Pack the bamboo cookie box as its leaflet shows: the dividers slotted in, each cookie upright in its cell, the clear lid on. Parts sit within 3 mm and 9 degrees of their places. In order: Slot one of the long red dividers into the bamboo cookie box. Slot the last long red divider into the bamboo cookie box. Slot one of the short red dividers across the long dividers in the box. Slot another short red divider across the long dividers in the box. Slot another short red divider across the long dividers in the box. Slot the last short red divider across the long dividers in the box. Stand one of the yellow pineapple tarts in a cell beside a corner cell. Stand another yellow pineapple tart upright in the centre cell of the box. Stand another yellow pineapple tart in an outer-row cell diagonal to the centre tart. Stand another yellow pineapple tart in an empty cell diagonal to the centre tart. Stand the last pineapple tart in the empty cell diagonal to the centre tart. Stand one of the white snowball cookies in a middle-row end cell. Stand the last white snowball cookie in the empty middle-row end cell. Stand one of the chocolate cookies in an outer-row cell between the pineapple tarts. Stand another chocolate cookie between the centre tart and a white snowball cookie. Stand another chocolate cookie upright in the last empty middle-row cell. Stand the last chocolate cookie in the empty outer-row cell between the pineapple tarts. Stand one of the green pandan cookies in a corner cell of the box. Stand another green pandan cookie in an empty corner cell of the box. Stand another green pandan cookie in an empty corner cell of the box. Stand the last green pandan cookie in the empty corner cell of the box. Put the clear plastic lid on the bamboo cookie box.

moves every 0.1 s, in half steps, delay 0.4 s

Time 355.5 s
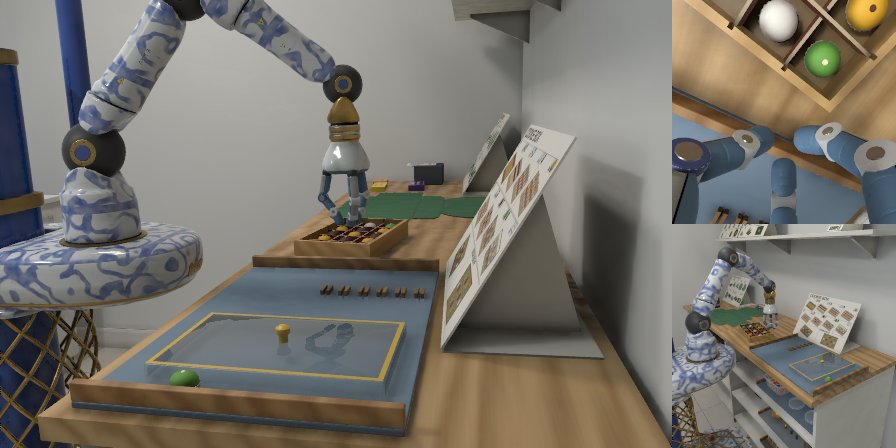C511 R505552528502600499597498477017t500484647i514508646m486508646e434445527

R466500410499488501500
R467500408499486501500
R470498408499488501500
R471496409500488500500
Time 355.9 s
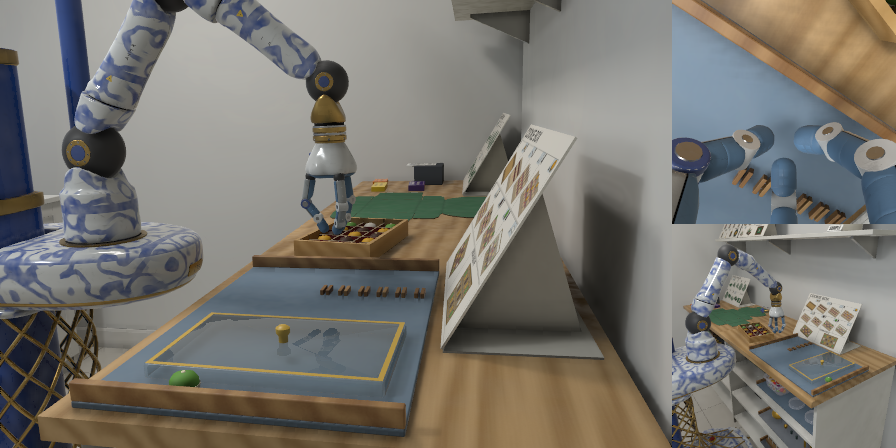C511 R498552508502600499599498485017t500484647i514508646m486508646e430443520

R471498412500488500500
R470500411499488501500
R470502411499488501500
R469504410500488500500
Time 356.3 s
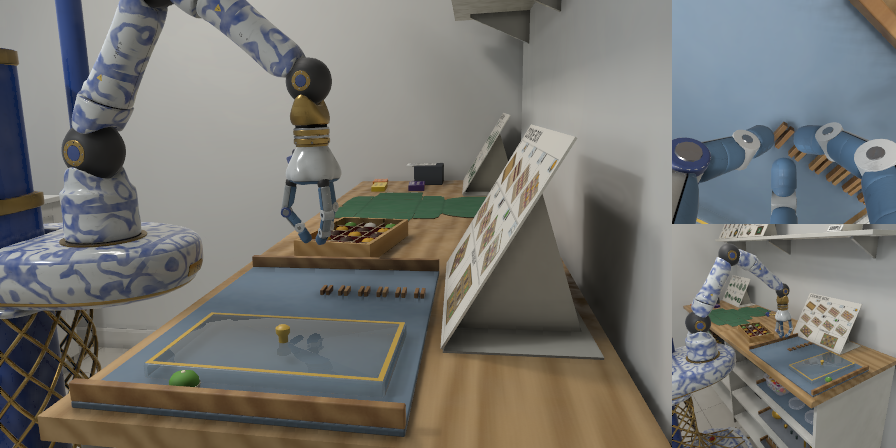C511 R491552489502600499600498494017t500484647i514508646m486508646e427443512

R467502408500488500500
R467500408499488499500
R469500410497488500500
R470500411497488500500
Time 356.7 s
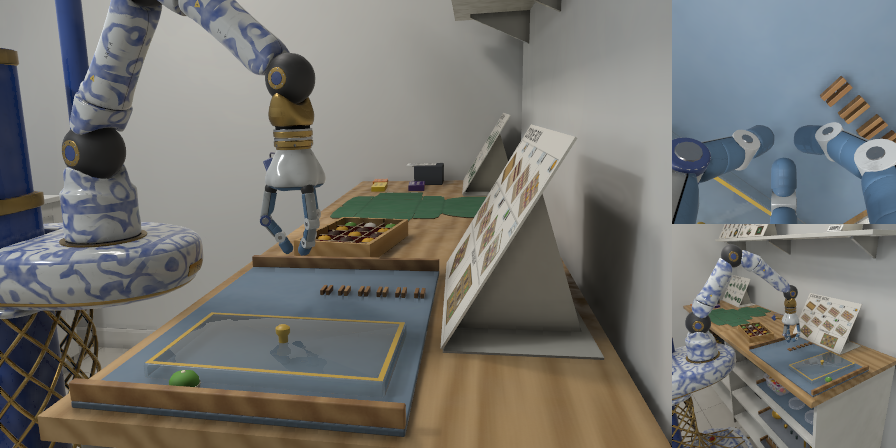C511 R485552470502600499600499504017t500484647i514508646m486508646e426444504

R470500411500488500500
R469498410500488500500
R467496408500488500500
R467494411497488500500
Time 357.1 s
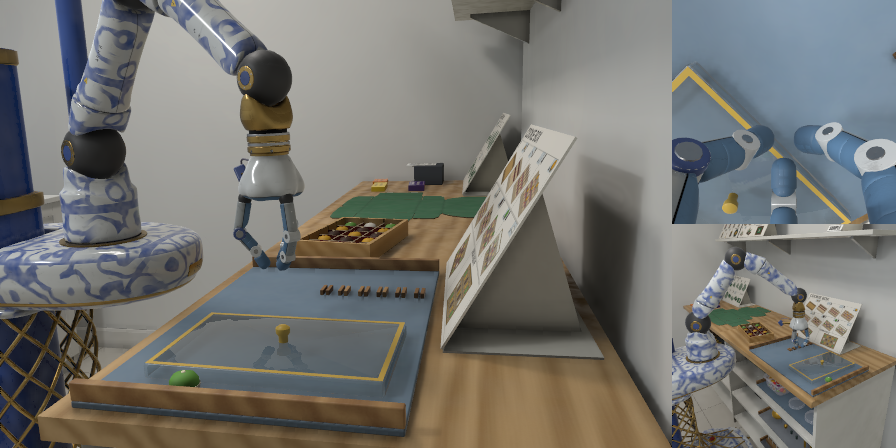C511 R478552451502600499599498513017t500484647i514508646m486508646e425447496

R467496411497488500500
R467498411499488499500
R467500411499488499500
R466502413499488499500
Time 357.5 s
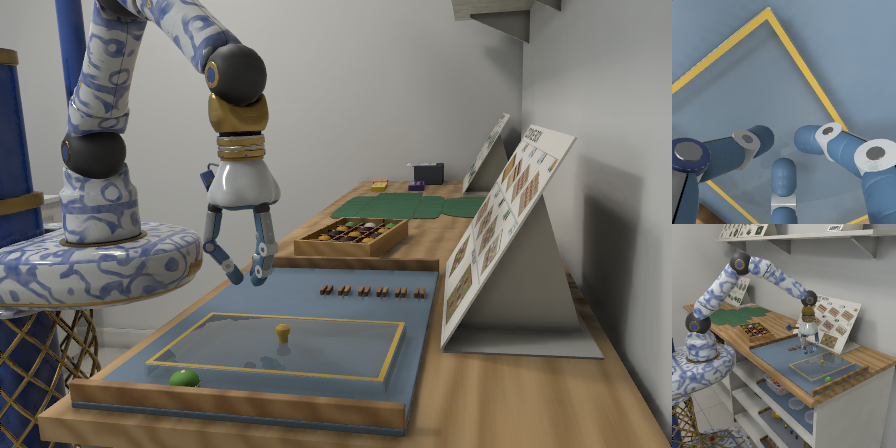C511 R471551432502600500598498521017t500484647i514508646m486508646e423453486

R470514419499488501500
R475528432499492501500
R483538450497496500500
R490540467499498499500
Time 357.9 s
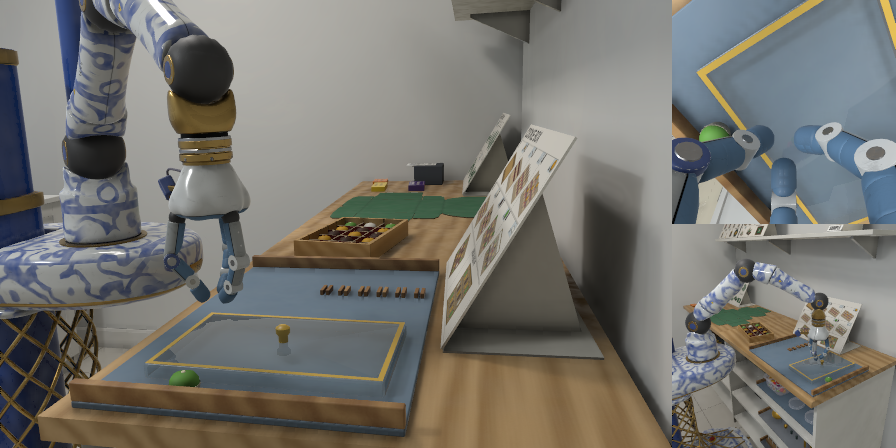C511 R464551414502600499595498530017t500484647i514508646m486508646e421460475

R495532479
R498522487
R497508494
R499502499
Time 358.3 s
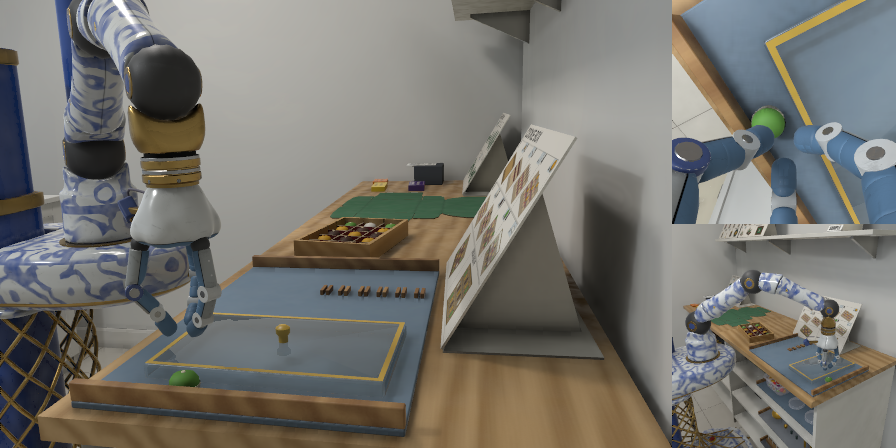C511 R459557401502600499594499535017t500484647i514508646m486508646e421470467

R500500500
hold
hold
R503502500
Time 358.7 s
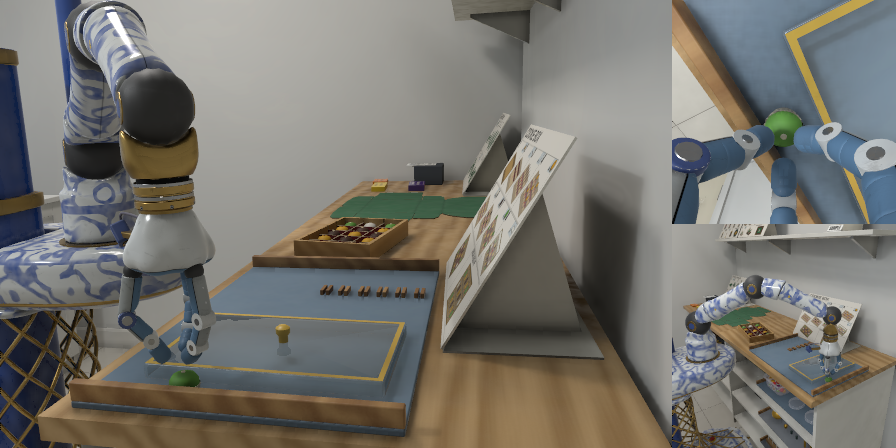C511 R459561398502600499594498535017t500484647i514508646m486508646e421472465

R504508498
R504512498
R501514499
R501514499
R499512499
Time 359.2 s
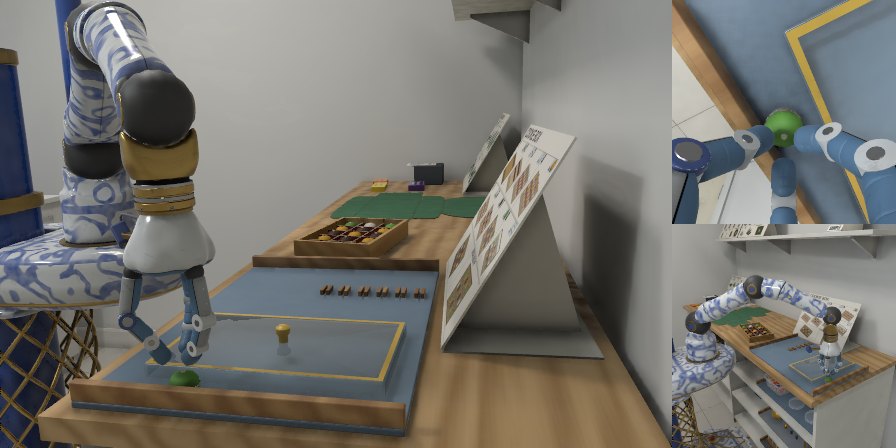C511 R459562398502600499594498535017t500484647i514508646m486508646e421473465

R499508499
hold
hold
hold
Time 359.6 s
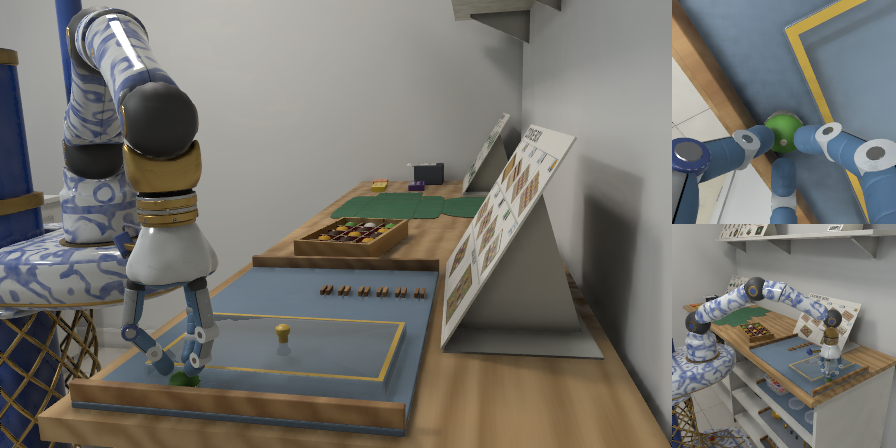C511 R460565398502600499594498535017t500484647i514508646m486508646e422474464

hold
R500502500
hold
R500504500
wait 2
R500500500
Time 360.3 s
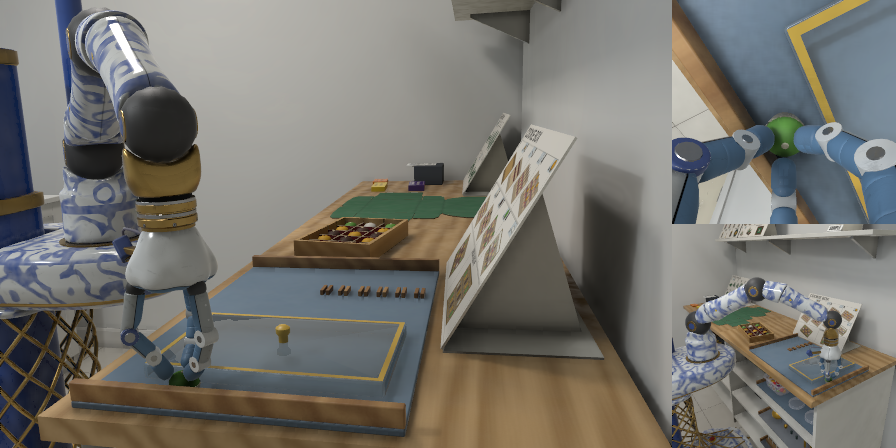C511 R459565398502600499594498535017t500484647i514508646m486508646e422475464

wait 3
Ri501500501
hold
hold
R497500500
R496500502
R492500503
R489500503
R486500506i500499500
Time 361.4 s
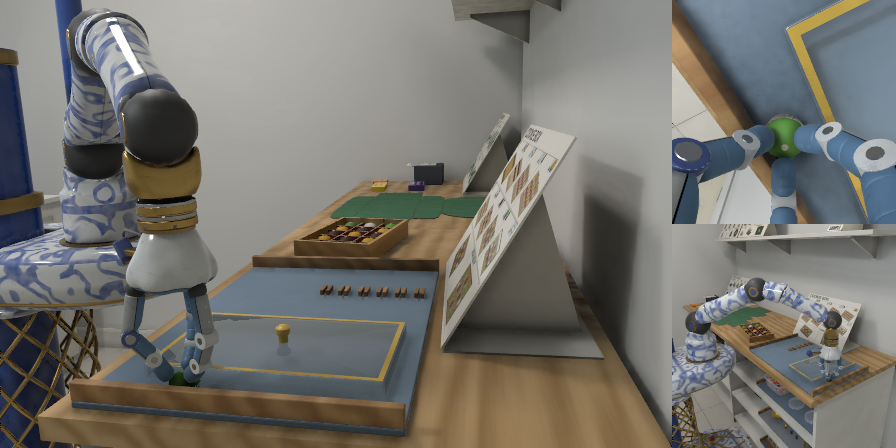C511 R459566398502600499594498535017t500484647i515508647m486508646e422475464

R486500506
R485500505
R483502507
R483502507i499500499
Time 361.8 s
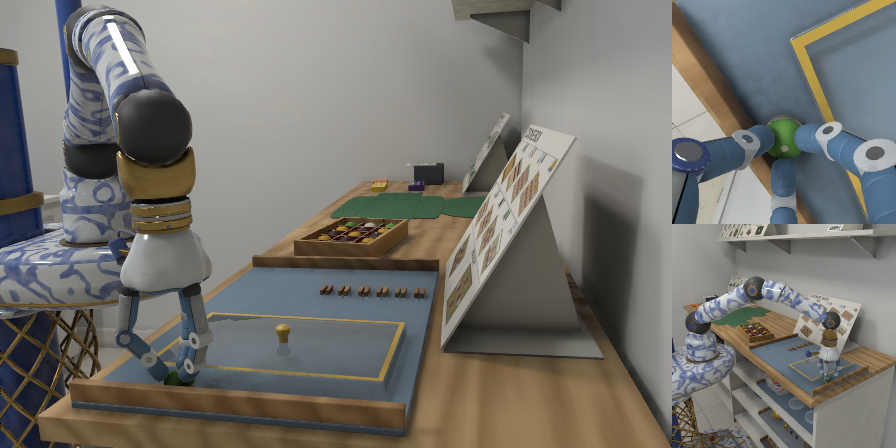C511 R457566399502600499594498535017t500484647i515508647m486508646e421473465

R483500507
R482500505
R482502505
R483500504
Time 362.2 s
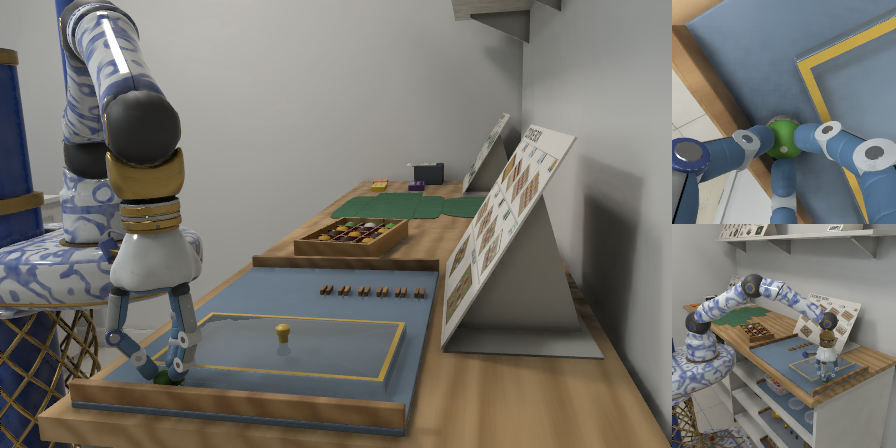C511 R454566400502600499594498535017t500484647i515508647m485508646e419470466

R483500504
R483500507
R483500507
R485500505
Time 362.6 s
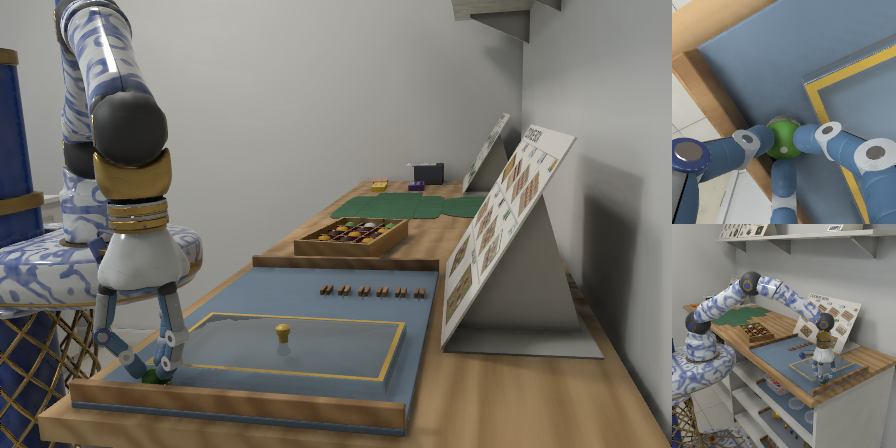C511 R450566401502600499594498535017t500483647i514508646m485509646e417468466

R488498505
R486500506
R486500506
R486500506
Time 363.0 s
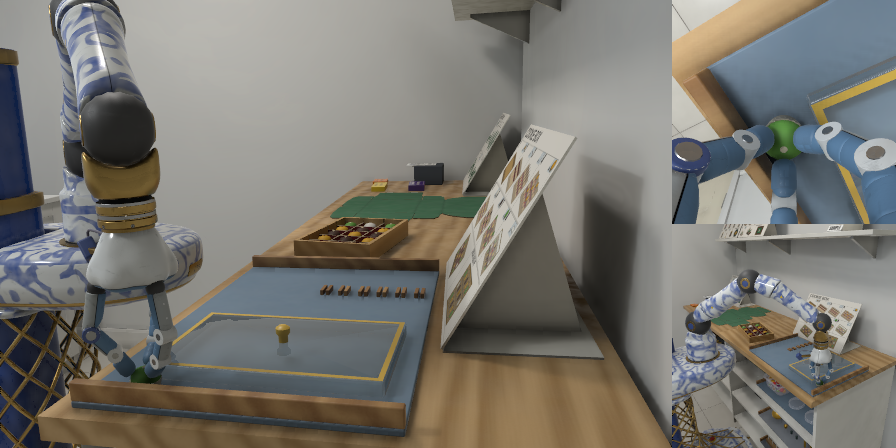C511 R447566402502600499594498535017t500483647i514508646m485509646e415466467

R485500508
R485498508
R485500508
R485500508
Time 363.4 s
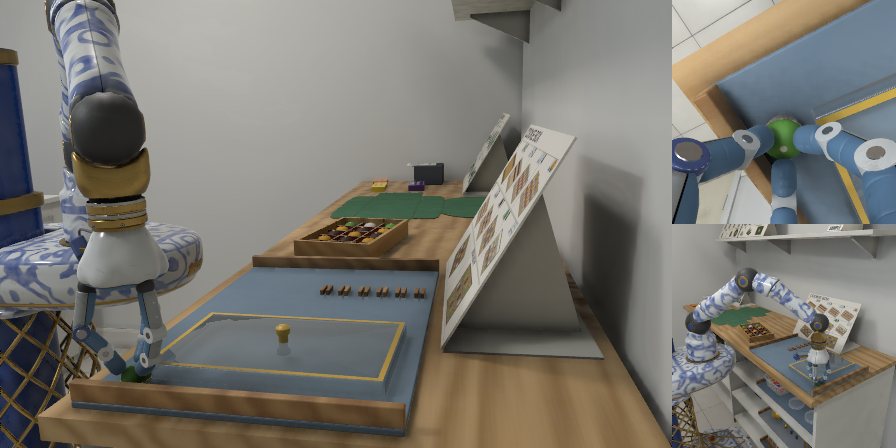C511 R444566404502600499594498535017t500484647i514508646m486508646e414464468

R486500506
R489500506
R490500505
R493500505
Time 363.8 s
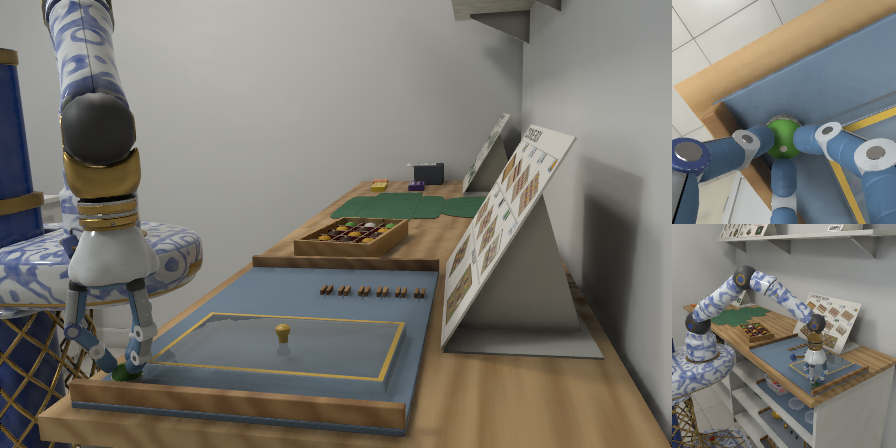C511 R441566405502600499594498535017t500484647i514508646m486508646e412462469

hold
R499500501
hold
hold
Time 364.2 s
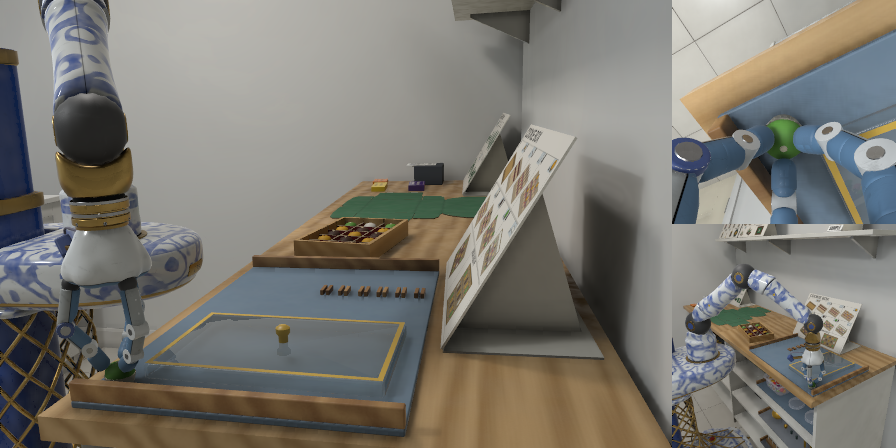C511 R439566406502600499594498535017t500483647i514508646m486508646e411461470

Rm501500501
Rt500495500i504503501m496502501
Rt500490500i509506500m490506500
R501500499t500489500i510506500m486508500
R500502497m491505500
R499504499m497502500
R500508500
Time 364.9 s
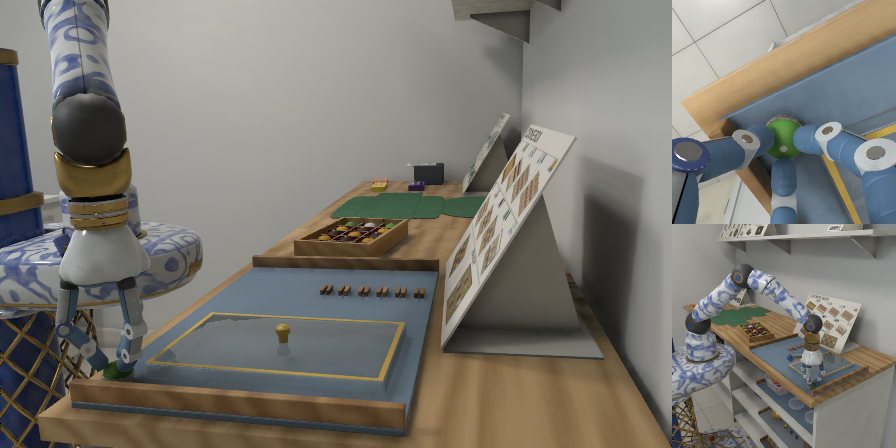C511 R439566406502600499594498535021t500481647i516509647m484509647e411461470

R500510500
R500512500
R500512500
R500508500
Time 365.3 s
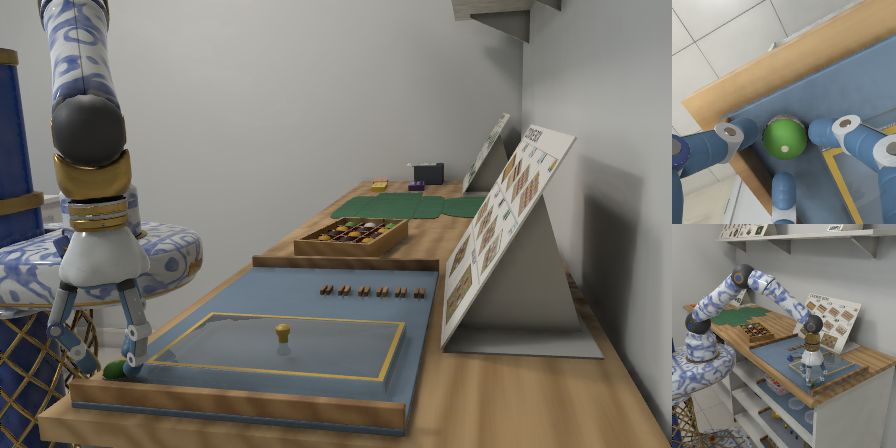C511 R439566406502600499594498535041t500472647i524514646m474515647e411461469

R500504500
R500502500
hold
hold
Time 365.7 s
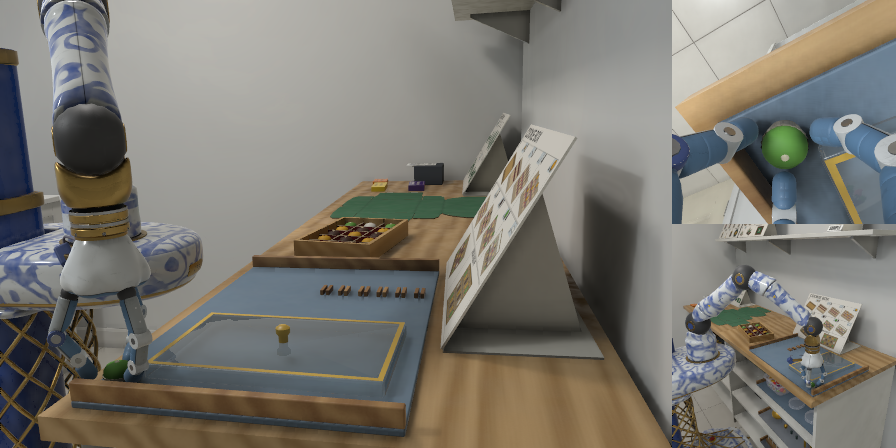C511 R439569406502600499594498535041t500472647i525514646m475515647e411462468

Rt500502500i499499500m502499500
R500498503t500505500i496498500m505497500
Rt500505500
Rt500505500i496498500m505497500
Rt500505500i496498500m505497500
